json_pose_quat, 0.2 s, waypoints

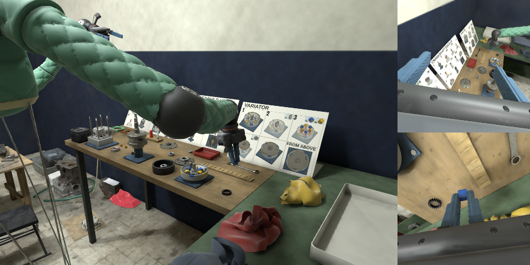R 714 -542 95, 0 -22 -98, 95 -30 7, 14. L 744 321 601, 35 -89 -30, -94 -33 -13, 110. Base. Camera -144 -1101 534, 71 63 -30, 66 -75 -1
{"right": {"position": [0.714, -0.542, 0.095], "rotation": [0.089, 0.802, 0.587, -0.064], "gripper": 0.014}, "left": {"position": [0.744, 0.321, 0.601], "rotation": [0.298, 0.633, -0.498, 0.512], "gripper": 0.110}, "base": [0.000, 0.000, 0.000]}

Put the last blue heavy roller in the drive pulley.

{"right": {"position": [0.682, -0.514, 0.097], "rotation": [0.063, 0.847, 0.526, -0.037], "gripper": 0.007}, "left": {"position": [0.744, 0.321, 0.600]}}
